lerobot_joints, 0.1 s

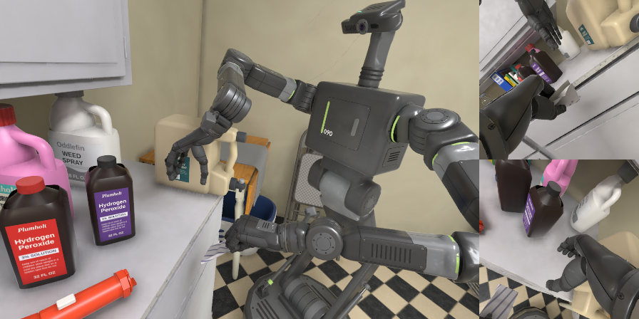R joints 108 12 -111 81 77 -85 115, 561 -59 1050, 0 9 -100, 71 -71 -7, 70, tips 15 4 125, 21 89 126, 4 90 125, -12 90 122, -28 92 108. L joints 56 52 -80 104 -132 10 -162, 502 94 928, 34 -40 -85, -55 64 -53, 0, tips 15 -39 125, 17 -53 126, 6 -44 67, -10 -42 59, -22 -41 54. Torso joints 349. Camera 765 478 1349, -51 -77 -38, -85 51 11
{"right_j1.pos": 107.5, "right_j2.pos": 11.8, "right_j3.pos": -111.3, "right_j4.pos": 80.8, "right_j5.pos": 77.2, "right_j6.pos": -85.0, "right_j7.pos": 115.4, "right_grip.pos": 73, "right_thumb_x.pos": 15.1, "right_thumb_y.pos": 4.5, "right_thumb_z.pos": 124.7, "right_index_x.pos": 20.7, "right_index_y.pos": 89.1, "right_index_z.pos": 125.5, "right_middle_x.pos": 3.6, "right_middle_y.pos": 90.0, "right_middle_z.pos": 125.3, "right_ring_x.pos": -12.4, "right_ring_y.pos": 89.9, "right_ring_z.pos": 121.7, "right_little_x.pos": -27.7, "right_little_y.pos": 91.6, "right_little_z.pos": 108.4, "left_j1.pos": 55.8, "left_j2.pos": 52.3, "left_j3.pos": -79.8, "left_j4.pos": 103.9, "left_j5.pos": -131.9, "left_j6.pos": 9.7, "left_j7.pos": -161.9, "left_grip.pos": 0, "left_thumb_x.pos": 15.5, "left_thumb_y.pos": -39.5, "left_thumb_z.pos": 125.1, "left_index_x.pos": 17.5, "left_index_y.pos": -52.8, "left_index_z.pos": 125.9, "left_middle_x.pos": 6.2, "left_middle_y.pos": -44.3, "left_middle_z.pos": 66.5, "left_ring_x.pos": -9.9, "left_ring_y.pos": -41.7, "left_ring_z.pos": 59.2, "left_little_x.pos": -21.6, "left_little_y.pos": -40.8, "left_little_z.pos": 53.7, "t1.pos": 348.5}

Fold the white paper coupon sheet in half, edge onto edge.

{"right_j1.pos": 107.6, "right_j2.pos": 11.8, "right_j3.pos": -111.3, "right_j4.pos": 80.7, "right_j5.pos": 77.3, "right_j6.pos": -85.0, "right_j7.pos": 115.3, "right_grip.pos": 73, "right_thumb_x.pos": 15.2, "right_thumb_y.pos": 4.4, "right_thumb_z.pos": 124.7, "right_index_x.pos": 21.3, "right_index_y.pos": 89.5, "right_index_z.pos": 125.7, "right_middle_x.pos": 3.5, "right_middle_y.pos": 90.0, "right_middle_z.pos": 125.3, "right_ring_x.pos": -12.5, "right_ring_y.pos": 89.5, "right_ring_z.pos": 121.7, "right_little_x.pos": -27.9, "right_little_y.pos": 91.7, "right_little_z.pos": 107.9, "left_j1.pos": 54.1, "left_j2.pos": 50.5, "left_j3.pos": -75.5, "left_j4.pos": 105.6, "left_j5.pos": -137.8, "left_j6.pos": 20.7, "left_j7.pos": -155.2, "left_grip.pos": 0, "left_thumb_x.pos": 15.9, "left_thumb_y.pos": -47.6, "left_thumb_z.pos": 121.7, "left_index_x.pos": 17.5, "left_index_y.pos": -45.3, "left_index_z.pos": 123.1, "left_middle_x.pos": 6.2, "left_middle_y.pos": -44.3, "left_middle_z.pos": 66.4, "left_ring_x.pos": -10.0, "left_ring_y.pos": -41.4, "left_ring_z.pos": 59.1, "left_little_x.pos": -21.1, "left_little_y.pos": -40.6, "left_little_z.pos": 53.9, "t1.pos": 348.0}
